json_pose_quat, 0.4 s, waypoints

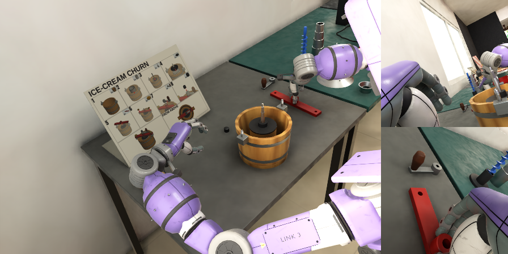R 610 -252 808, 0 0 -100, 67 -74 0, 22, tips 15 28 124, 24 63 125, 6 65 125, -10 41 58. L 579 251 942, 4 -74 -67, -36 61 -70, 37, tips 15 -21 124, 24 -72 125, 6 -72 125, -10 -40 66. Base. Camera -19 678 1557, 66 -44 -61, -64 -76 -14
{"right": {"position": [0.610, -0.252, 0.808], "rotation": [0.000, -0.934, -0.357, 0.001], "gripper": 0.022, "thumb": [0.015, 0.028, 0.124], "index": [0.024, 0.063, 0.125], "middle": [0.006, 0.065, 0.125], "ring": [-0.010, 0.041, 0.058]}, "left": {"position": [0.579, 0.251, 0.942], "rotation": [0.057, 0.173, -0.897, 0.404], "gripper": 0.037, "thumb": [0.015, -0.021, 0.124], "index": [0.024, -0.072, 0.125], "middle": [0.006, -0.072, 0.125], "ring": [-0.010, -0.040, 0.066]}, "base": [0.000, 0.000, 0.000]}

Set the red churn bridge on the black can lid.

{"right": {"position": [0.610, -0.252, 0.815], "gripper": 0.006, "thumb": [0.016, 0.045, 0.119], "index": [0.023, 0.055, 0.123], "middle": [0.006, 0.055, 0.122], "ring": [-0.010, 0.044, 0.055]}, "left": {"middle": [0.007, -0.072, 0.125]}}
